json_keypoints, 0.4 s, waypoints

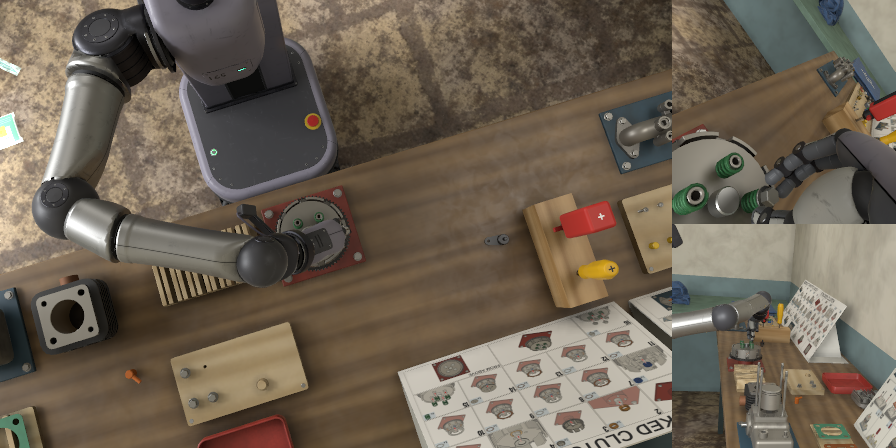R 456 70 119, 0 -1 -100, -10 100 -1, 17, tips 13 25 104, 20 55 105, 6 54 105, -8 33 56. Base. Camera 548 61 1122, -11 3 -99, 31 95 0
{"arm": {"points": [456.3, 72.3, 239.0, 457.8, 52.1, 119.3, 454.3, 88.8, 118.7], "thumb": [12.6, 24.7, 104.3], "index": [20.2, 54.5, 105.3], "middle": [5.7, 53.8, 104.8], "ring": [-8.1, 33.4, 55.6]}, "base": [0.0, 0.0, 0.000]}

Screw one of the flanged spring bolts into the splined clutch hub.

{"arm": {"points": [455.4, 71.7, 238.0, 471.8, 63.9, 118.1, 440.5, 78.8, 117.9], "thumb": [12.6, 26.7, 104.3], "index": [20.2, 52.5, 105.3], "middle": [5.7, 51.8, 104.7], "ring": [-8.1, 33.4, 55.7]}, "base": [0.0, 0.1, 0.000]}
